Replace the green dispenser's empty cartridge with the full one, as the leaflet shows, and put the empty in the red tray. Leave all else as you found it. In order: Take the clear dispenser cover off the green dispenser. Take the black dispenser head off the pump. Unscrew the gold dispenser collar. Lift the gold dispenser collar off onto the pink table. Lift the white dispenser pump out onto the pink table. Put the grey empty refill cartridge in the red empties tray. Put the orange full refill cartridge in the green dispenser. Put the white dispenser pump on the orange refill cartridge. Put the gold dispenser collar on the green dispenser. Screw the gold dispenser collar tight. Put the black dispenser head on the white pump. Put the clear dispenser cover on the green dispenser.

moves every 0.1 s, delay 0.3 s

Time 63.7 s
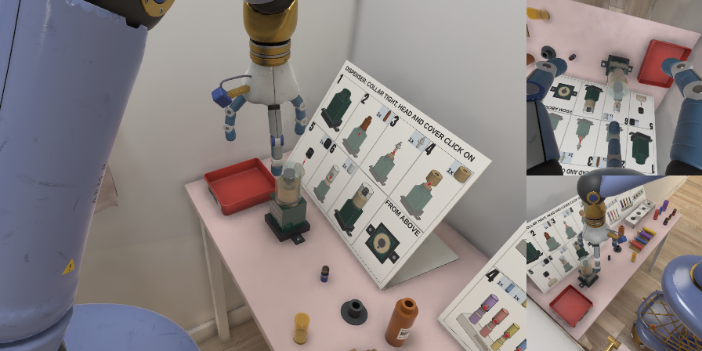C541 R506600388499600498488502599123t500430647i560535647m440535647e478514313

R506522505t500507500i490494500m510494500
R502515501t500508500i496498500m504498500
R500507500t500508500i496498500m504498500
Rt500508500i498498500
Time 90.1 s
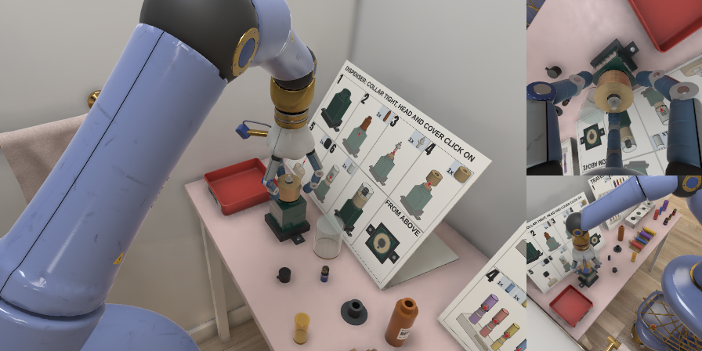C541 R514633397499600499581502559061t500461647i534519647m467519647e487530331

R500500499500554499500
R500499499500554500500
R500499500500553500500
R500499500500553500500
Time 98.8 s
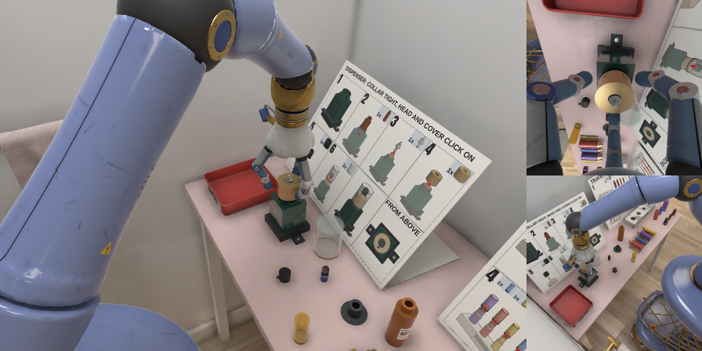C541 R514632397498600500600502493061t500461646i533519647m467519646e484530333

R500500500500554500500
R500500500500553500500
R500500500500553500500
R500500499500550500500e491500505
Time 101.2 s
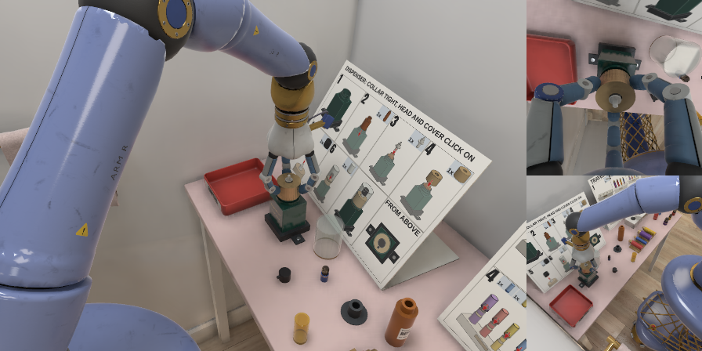C541 R513632397500600501527501404041t500473645i526515646m475513645e476529338

R499497500500447500500t500523489m533484480
R499497500500446500500
R500496501500446500500
R500496501500446501500
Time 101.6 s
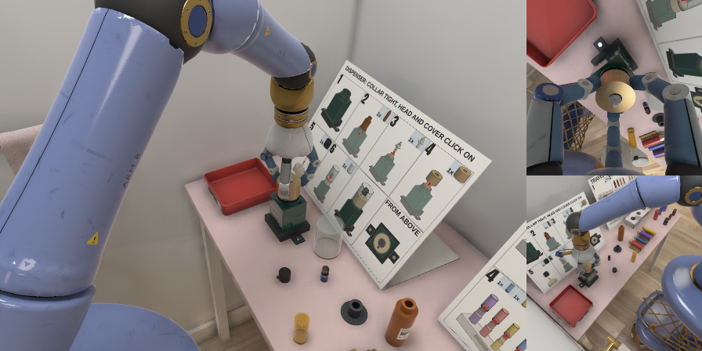C541 R513632397500600501582501443041t500473645i525515646m475513645e479529335

R500496501500447501500e515502490
R500496501501447500500
R500496501501447500500
R499496501500447500500
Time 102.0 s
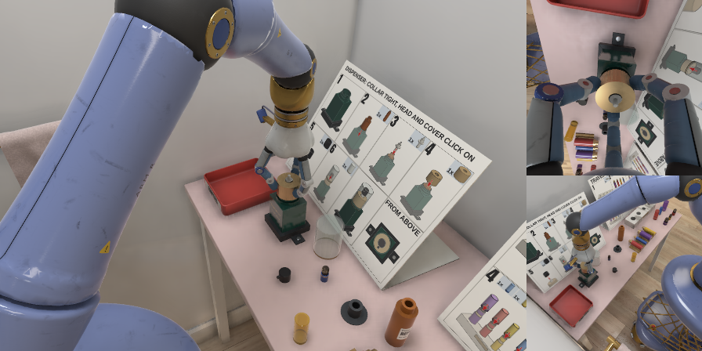C541 R514632397499600499596501528041t500473645i525515646m474513645e486530332

R499496501500447501500i468481480m534486481
R499495502500446501500
R499495502500446500500
R499495501500447500500
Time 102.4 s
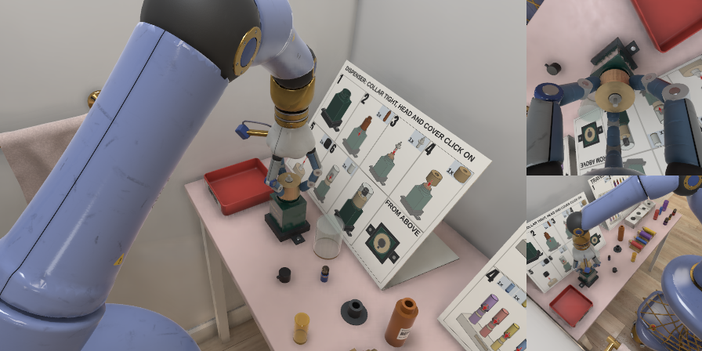C541 R514632397500600499557501582041t500472645i525515646m474513645e490530329

R498495501500447500500
R498495501500447500500
R498495501500447500500e514507492
R498495501500446501500
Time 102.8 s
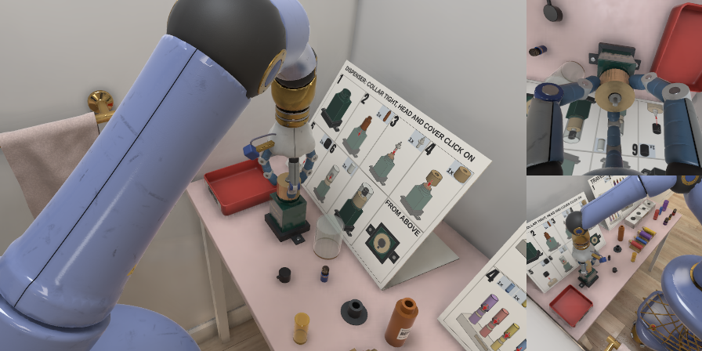C541 R514631398500600499472501596041t500472645i526514646m475513645e496533326

R498495500500446501500
R498495500500447500500
R498494500500446500500
R498494500500447500500
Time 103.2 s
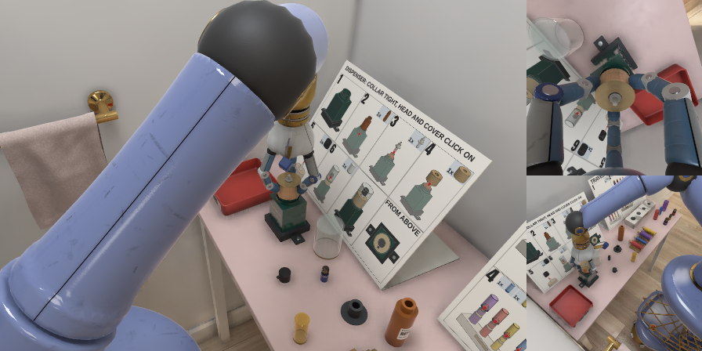C541 R514631398501600499417501556041t500472645i526514646m476514645e501536324

R498494500500449500500
R499498499500461500500i465483479m532484481
R501501499500475500500
R500500499500488500500
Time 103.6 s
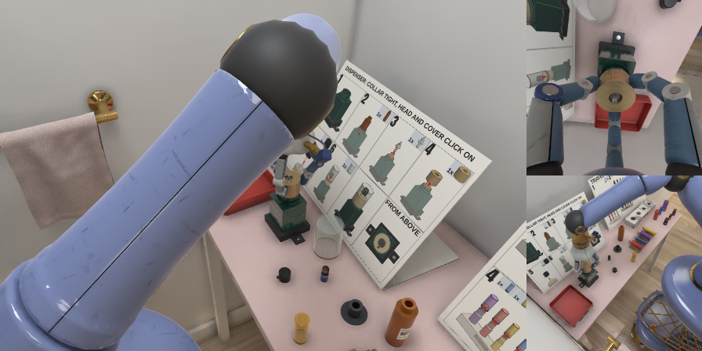C541 R513630398502600500404501472041t500472645i527513646m476515645e506539321

hold
hold
R500494500
R500487500
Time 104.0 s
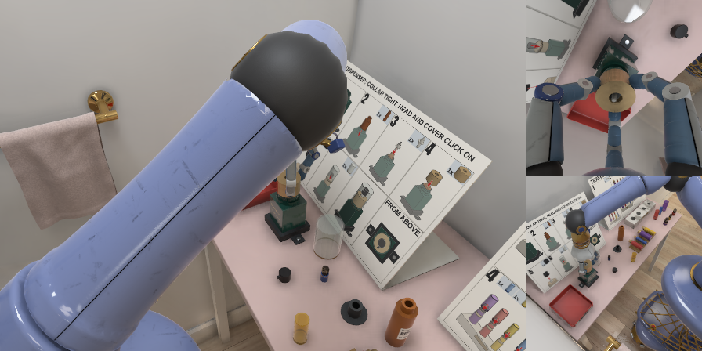C541 R513630398502600500413502450041t500472645i527514646m476514645e507541321

R500480500
R500476499
R498473497500503500500
R494473494500508500500e495488491
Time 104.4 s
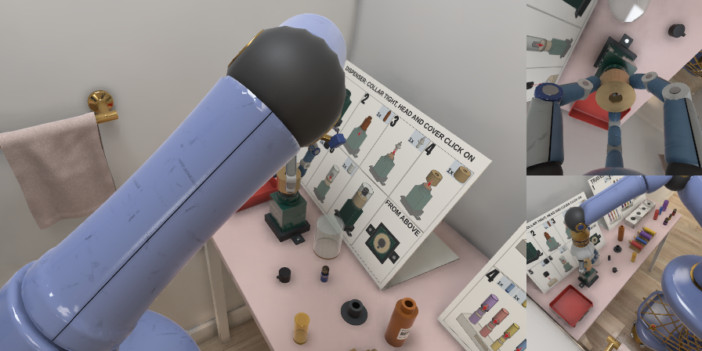C541 R513626398502600501413502451041t500472645i527514646m476514645e507540320

R485481484500519501500e491481485
R475491474499531501500i465484479m531484481e484472480
R468501468499539500500
R466511468500542500500
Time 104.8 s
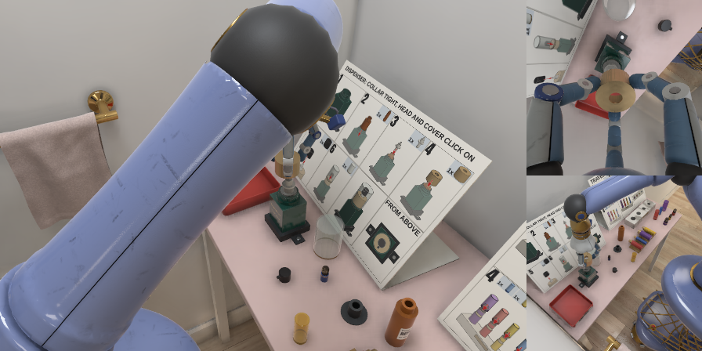C541 R512615396502600501409502458041t500473645i527514646m476514645e504535317

R472524473500535501500
R482534480499524501500
R491542490499513501500
R497546496
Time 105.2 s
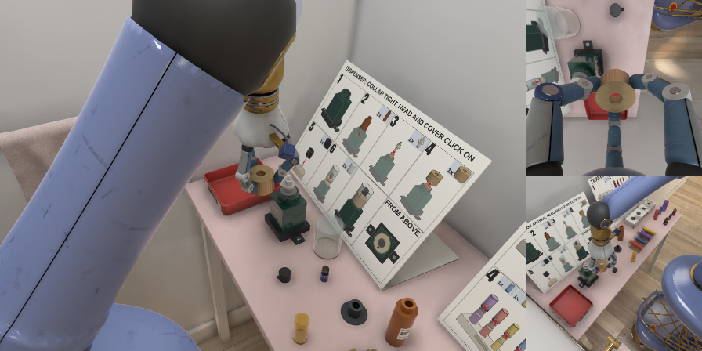C541 R499618383502600500401502513041t500473645i526514646m476514645e495522309

R499547499
R500545499
R500537499
R500526500
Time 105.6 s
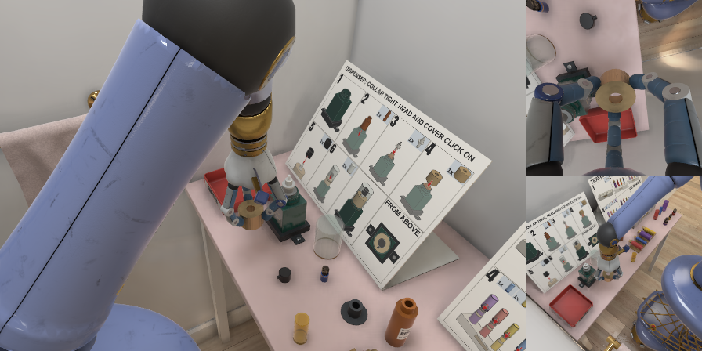C541 R496636379501600499404501529041t500473645i526514646m476514645e496524312

R499514500
hold
R500499500t500522490i464484478
hold
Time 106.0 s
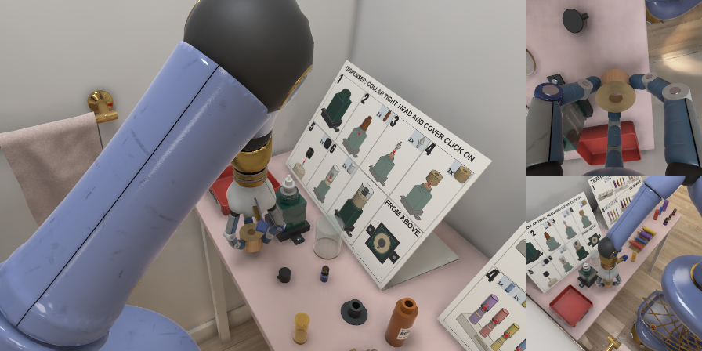C541 R495650379501600499404501529041t500473645i526514646m476514645e500531319

hold
hold
hold
R500499501
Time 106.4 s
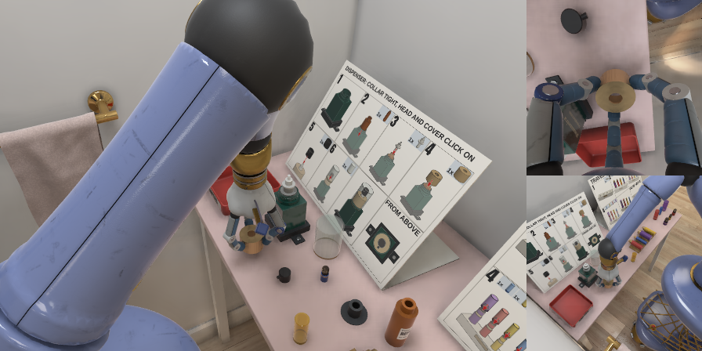C541 R496651379501600499404501529041t500473645i526515646m475514645e500532320

hold
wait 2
R501509500m533485480
R502517501
R502516501
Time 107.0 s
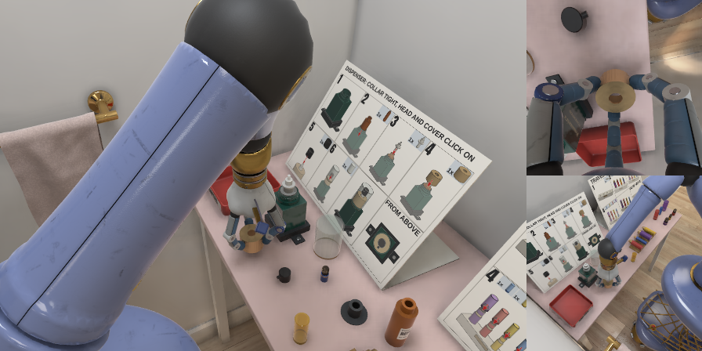C541 R496651379501600499404501529041t500473645i526515646m475514645e500532320

R501510500
R499505500
hold
hold
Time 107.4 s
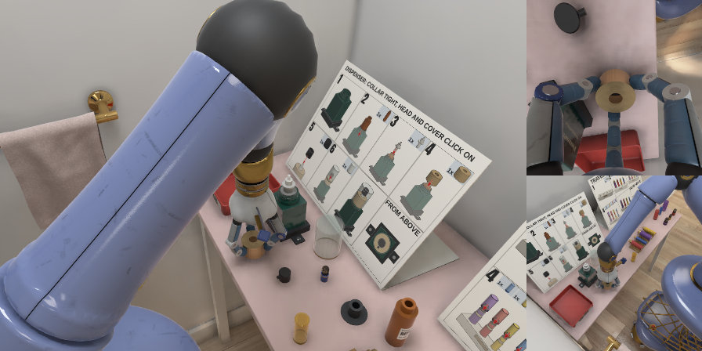C541 R496657380501600499404501529041t500473645i526515646m475514645e501535323

Rt500512496i480491492m518492493
Rt500499500i499500500m501500500
Ri501500500m499500500
Rt500499500i501501500m499501500
Rt500499500i501501500m499501500
R500501499t500498500i501501500m499501500
Rt500490500i507505500m492505500
Rt500489501m491506501
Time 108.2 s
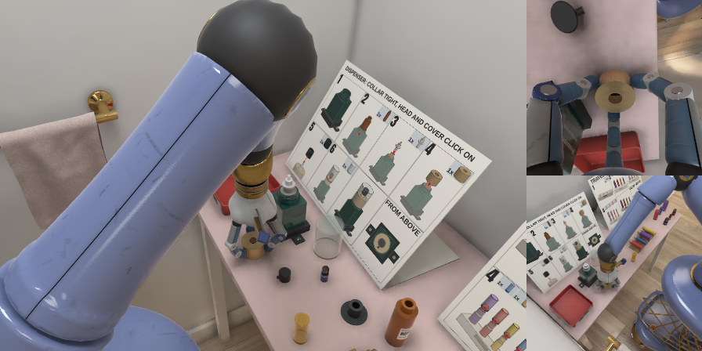C541 R496657380501600499404501529045t500470645i528515646m473515646e501535323

Rt500492501m493504501
hold
R500494500
R500483500
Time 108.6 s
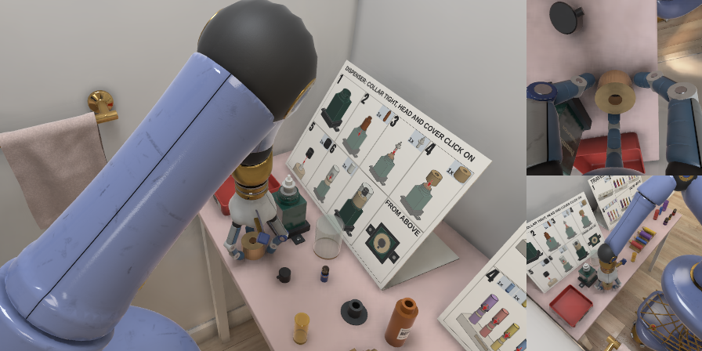C541 R496657380501600499404501529059t500462646i533519646m468518646e501535323

R500471500500500501500
R500462500
R501457500501500501500
R501456500
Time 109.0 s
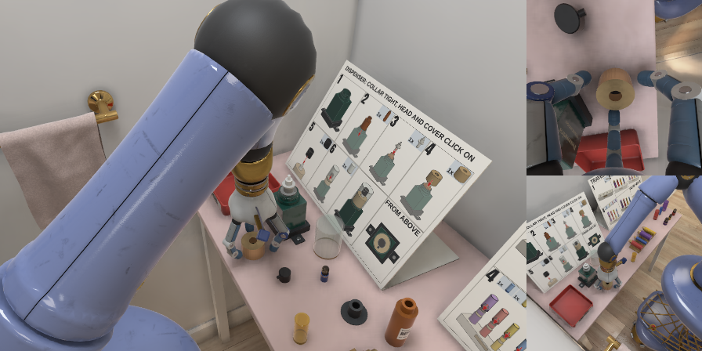C541 R496654380501600499404501529066t500459646i535521646m465520647e500534322

R502456501500501502500e494486480
R503456503500502502500
R508458508500507502500
R515463515500514502500
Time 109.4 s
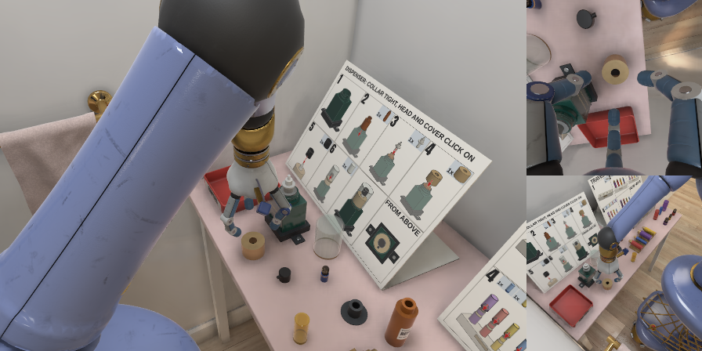C541 R496637380500600500404500529066t500459646i535521646m465520647e497525313

R525473525500523501500
R534486533500530501500
R534497533500530501500
R528504526501525501500
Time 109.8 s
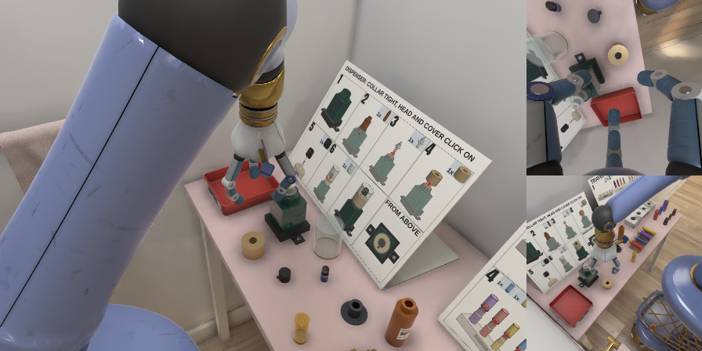C541 R500619383498600501408498539066t500459646i535521646m465520647e494521308

R517508517501517500500
R507510508501508499500
R502509502
hold
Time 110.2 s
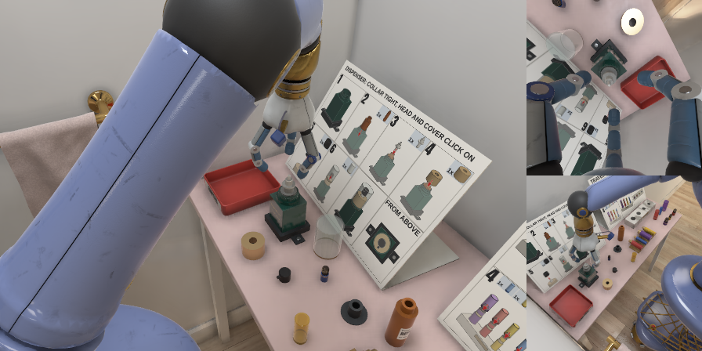C541 R513616396496600502431496572066t500459646i535521646m465520647e497528318

hold
hold
R500506501t500502500i498499500m503499500
R499513501t500508500i493496500m508496500
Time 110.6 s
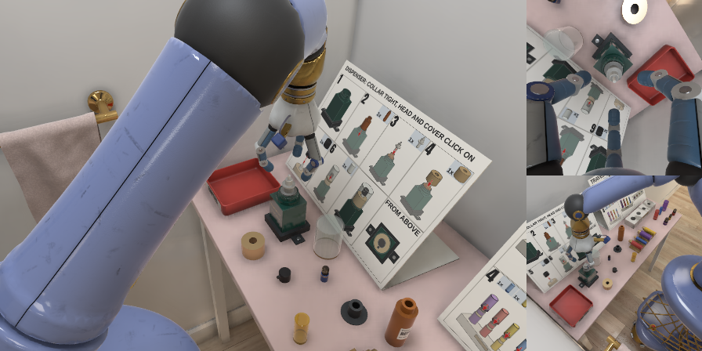C541 R515619398497600503436496577066t500459646i535521646m465520647e498530320

R499517500t500511500i490494500m511494500
R499517499t500511500i490494500m510494500
R499514500t500502500i497498500m504498499
R500510501t500512497i485491495m515491494
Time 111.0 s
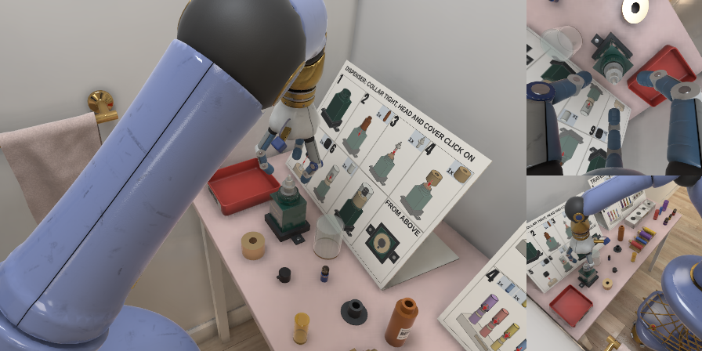C541 R514622398497600503436496577061t500462646i534520646m467519647e498531321

R500505501t500503500i497498500m502499500
Rt500507498i491495497m509495497
Rt500515494i483490491m517490491
Rt500498501i503502502m496502502
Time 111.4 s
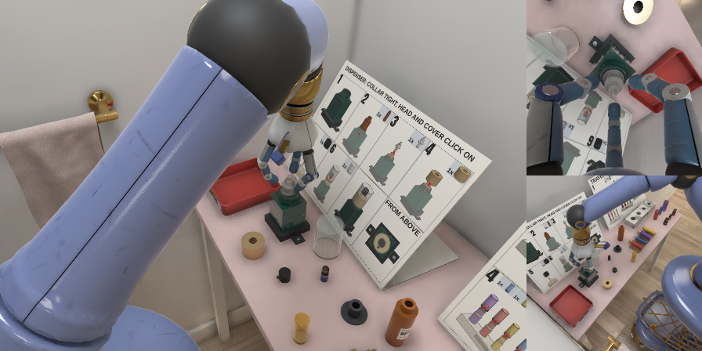C541 R514628398497600503436496577039t500471646i524514646m478513645e500533322

Rt500496503i505503504m495503504
Rt500493503i508504505m492505505
Rt500502500i498499500m503498500
Rt500505499i494497498m506496498
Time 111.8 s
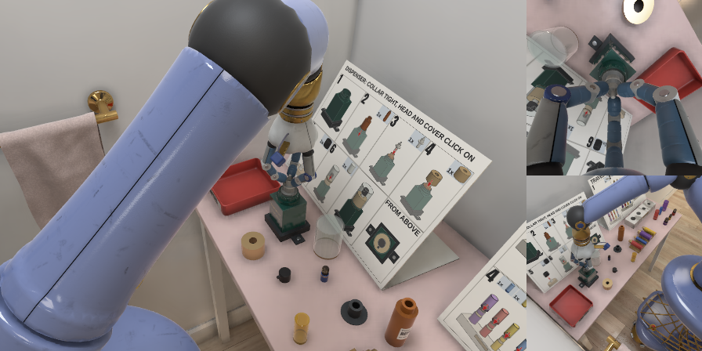C541 R514628398497600503436496577011t500484643i511506641m490506641e500534322

Rt500503501i497498501m502499501
Rt500507501i495497501m501499501
Rt500509501i499499502m501500502
Rt500504500i496498500m503498500
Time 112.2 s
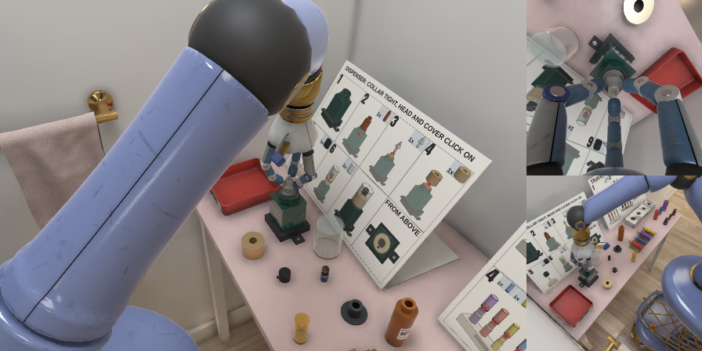C541 R514628398497600503436496577019t500480645i515509645m486508645e500534322

Rt500499500i499500500m504498500
Rt500502499i498498499m501499499
Rt500507498i495496497m504498498
Ri494496497
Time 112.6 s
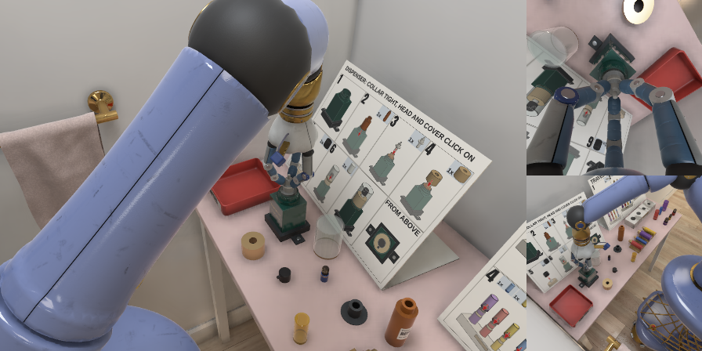C541 R514628398497600503436496577014t500486647i514508647m487508647e500534322

Rt500504498i495497497
R500496500
R499493500
R500490499
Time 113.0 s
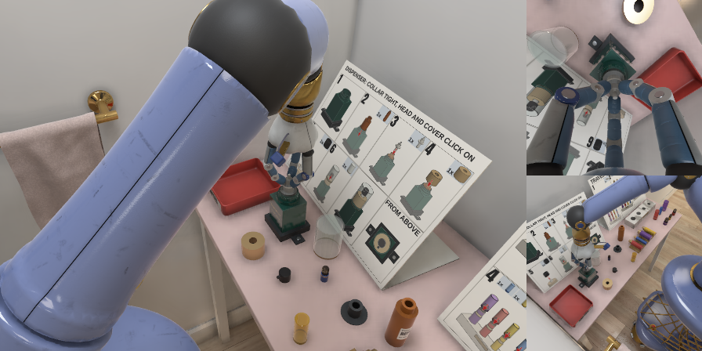C541 R514628398497600503436496577011t500487647i512508647m489507646e500534322

R500489499
R500486499
R499486500
R499490500
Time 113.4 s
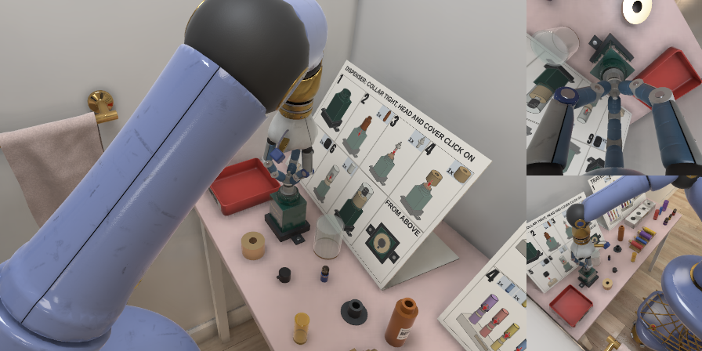C541 R514626398498600503436496577011t500487646i512508646m489507646e499533322

hold
hold
hold
hold
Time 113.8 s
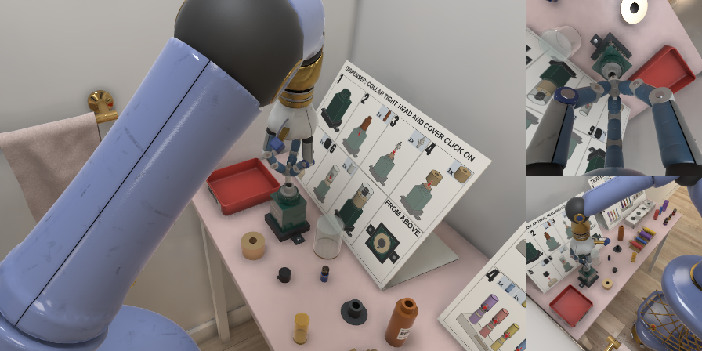C541 R514621398498600503436496577011t500487646i512508646m489507646e498531321

R498493497500498500500
R494486494500496500500
R485487485500490500500
R475494476500484501500e494483478
R470500469500480500500e493481475
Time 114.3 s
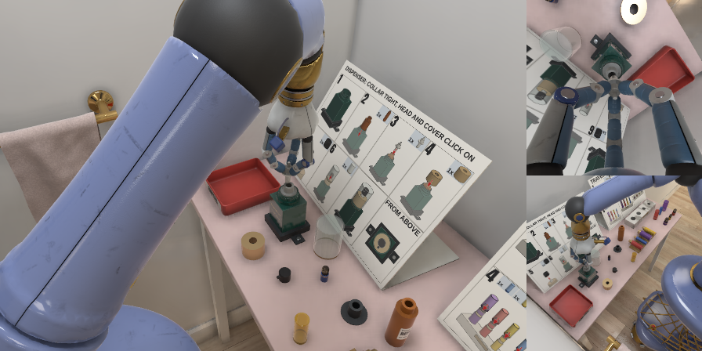C541 R513619397497600503435496576011t500487646i512508646m489507646e497529319

R469506467500479500500t500505498i494497497m505498497
R474518474499483501500
R482530482499488501500t500506498i493497497m506497497
R491538491499493501500t500504498i494497497m504498498
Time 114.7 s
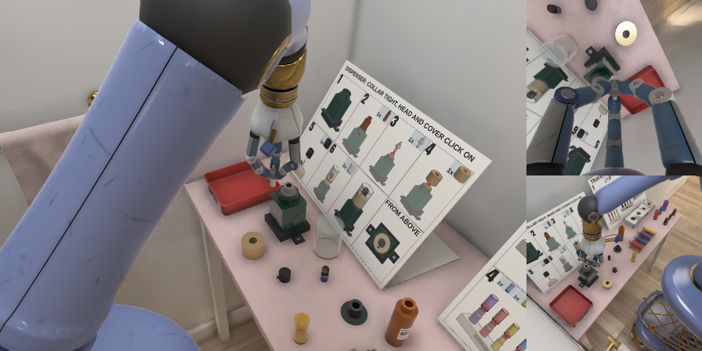C541 R503617387497600503419496558011t500487646i512508646m489507646e493521309

R497539496t500505498i494496497m505497498
R499533499i493496497
R499524499
R499515499
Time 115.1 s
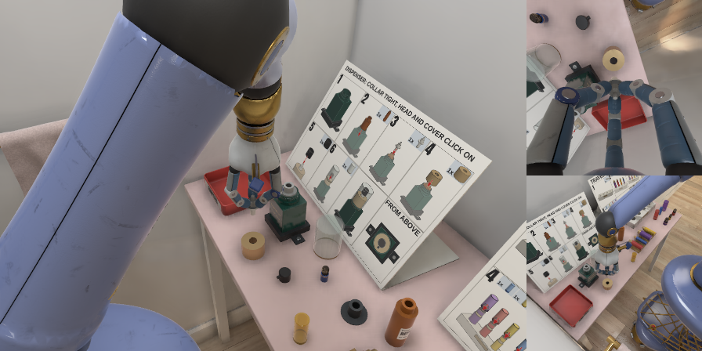C541 R496630380496600501411496545011t500487646i512508646m489507645e496524311

R499510500t500504498i495496497m505498497
R500506500t500503499i496497498m504499498
hold
hold
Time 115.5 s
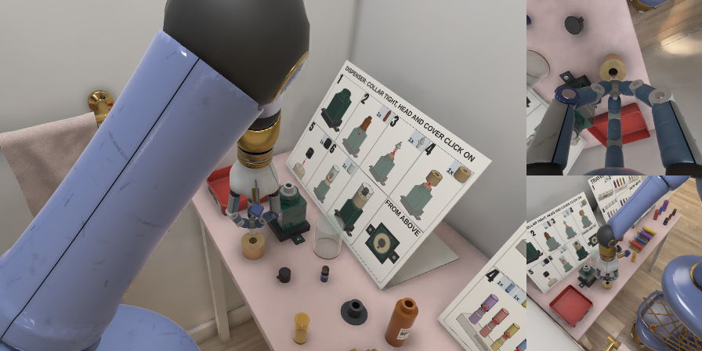C541 R496640380496600501411496545011t500487646i511508646m489507646e498527314

Rt500504498
R500500500
R500503500
R501508500
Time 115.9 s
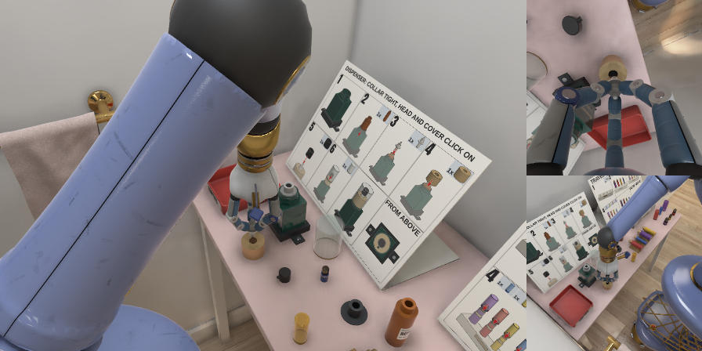C541 R496641380496600501411496545011t500487647i512508646m489507645e499527315

R501511500
R500512500
R500512500
R500511500
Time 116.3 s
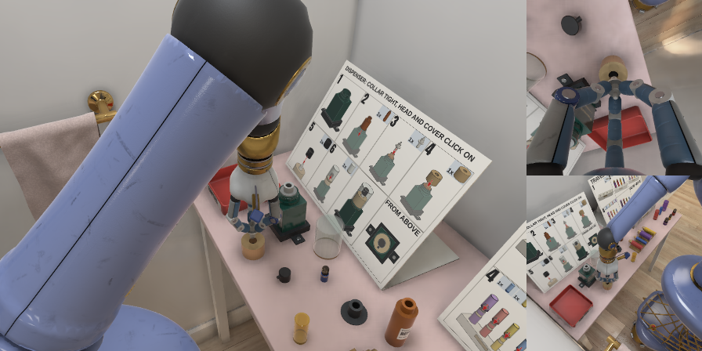C541 R496643380496600501411496545011t500487646i512508647m489508645e499529316

R499510499
R499508499
R500505500
hold
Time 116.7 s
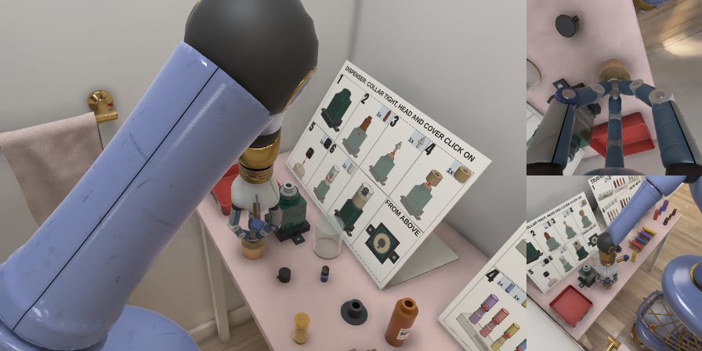C541 R496648380496600501411496545011t500487646i512508647m489508645e501531318

hold
Rt500503499i496498498m503498499
Rt500501500i499499500m501499500
Rt500499500i501500500m499500500
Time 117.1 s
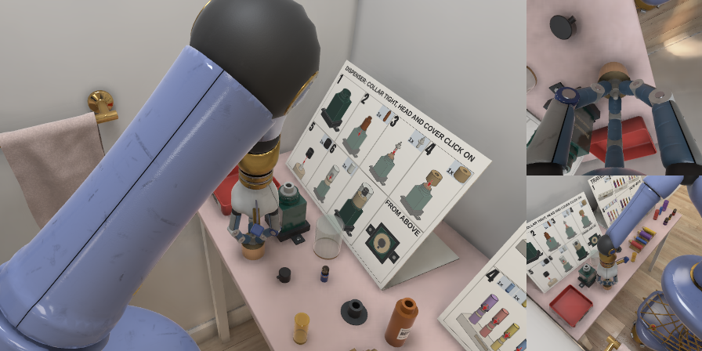C541 R496650380496600501411496545013t500486647i513509647m488508646e501532319

Rt500499500i501501500m499501500
Rt500498500i502501500m498501500
Rt500497500i502501500m498502500
Rt500493500i505502500m495503500
Rt500488500i510505500m490505500
Rt500488500i510505500m489505501
hold
Ri504501500
hold
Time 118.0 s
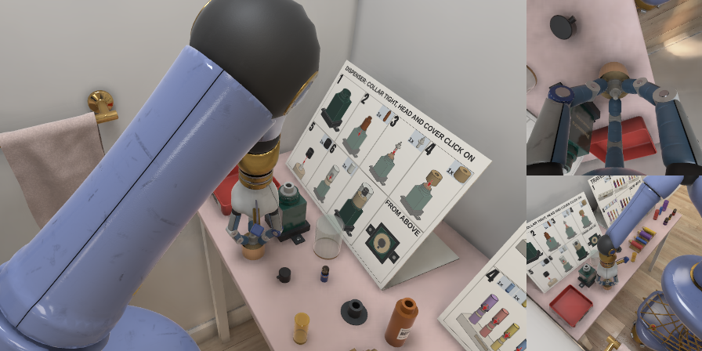C541 R496650380496600501411496545025t500479647i517511647m483511646e501532319

R500497500
R499487500
R499475500500500499500
R500465501
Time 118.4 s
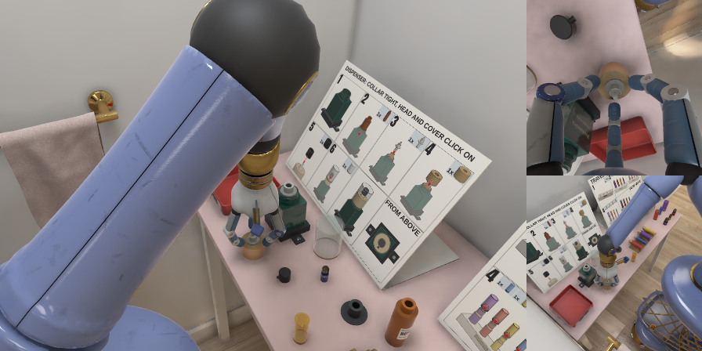C541 R496650380496600501411496545041t500471647i525514647m476514647e501532319

R501458502500500499500
R505456505499500499500
R511458510499500499500
R523471523499500499500
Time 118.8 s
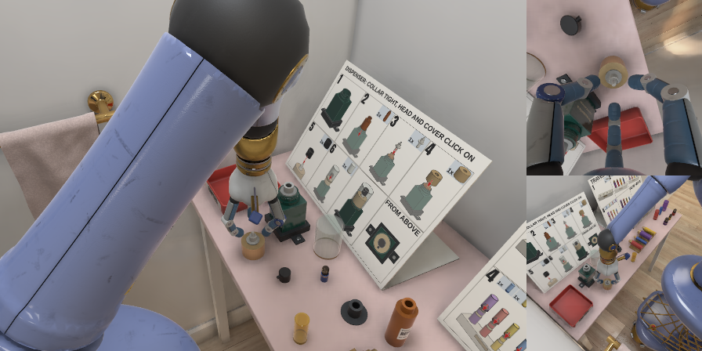C541 R496641380497600501411497545041t500471647i525514647m475514647e498527315

R532484533
R534496535499500499500
R530504529
R520515519
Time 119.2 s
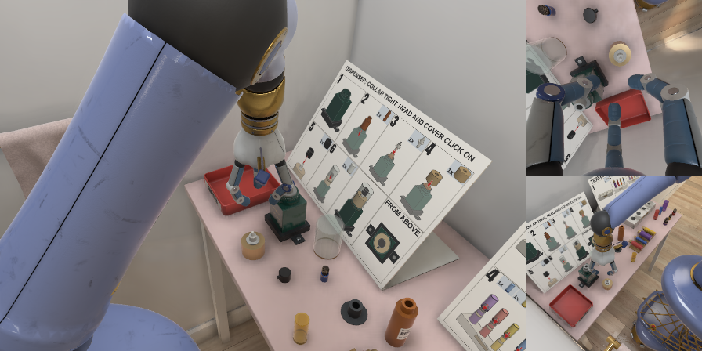C541 R503623387499600500411499545042t500471647i525514647m475514647e497526315

R510523509500500498500e509518511
R503521503e506511506
R500515501
R500508500
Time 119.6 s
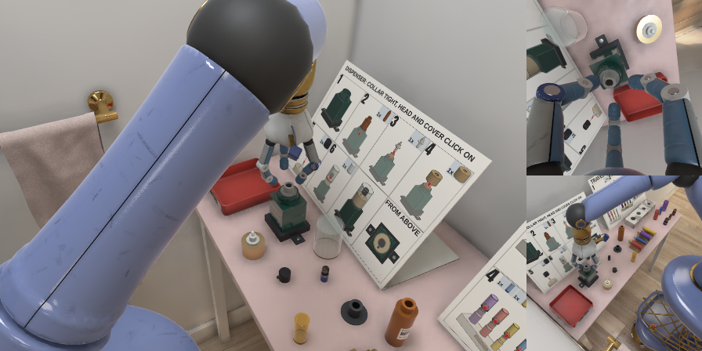C541 R513627397499600499411500545042t500471647i525514647m475514647e501535323

hold
R500501499
hold
R500500500t500503500i497499500m503498500
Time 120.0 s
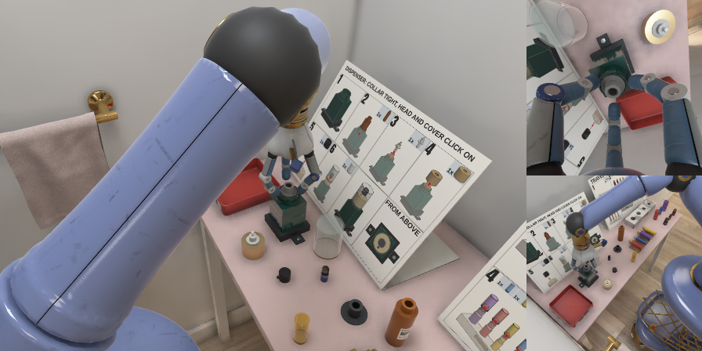C541 R514632398501600499411501545042t500471647i525514647m475514647e502537324

Rt500509500i492496500m508495500
Rt500512500i489494500m511494500
Rt500512500i489494500m510494500
Rt500504499i495497498m505497498
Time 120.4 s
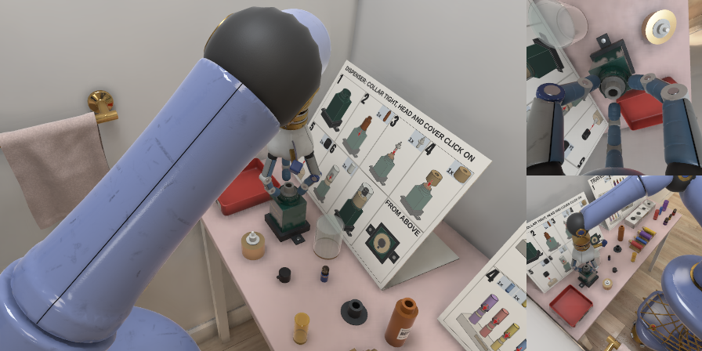C541 R514633398501600499411501545039t500473647i524514647m476514647e502537324

Rt500507497i491495495m509495495
Rt500510495i488493493m512493493
Ri489493494
R500499500t500509496
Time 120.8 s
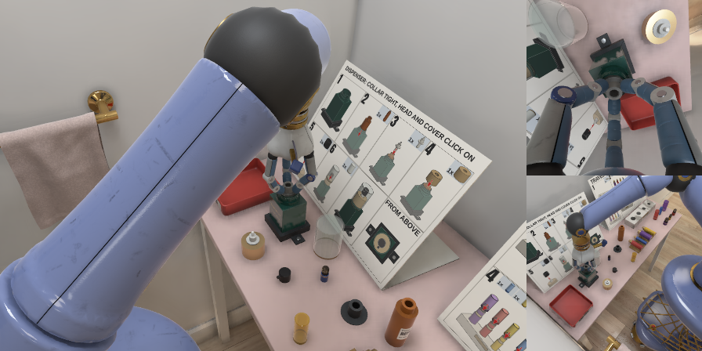C541 R514633398501600499411501545018t500482647i515509647m485508647e502537324

R500495500m510494495
R500490500
R500484500i490494495
R500479499
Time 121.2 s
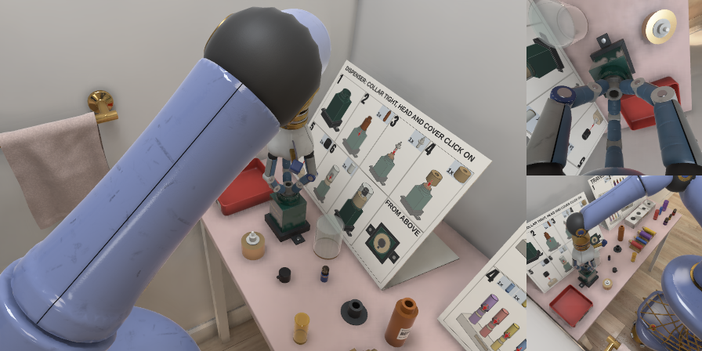C541 R514632398501600499411501545016t500484646i514508646m487508646e502537324

R501471499
R501465500
R500462500
R500462500
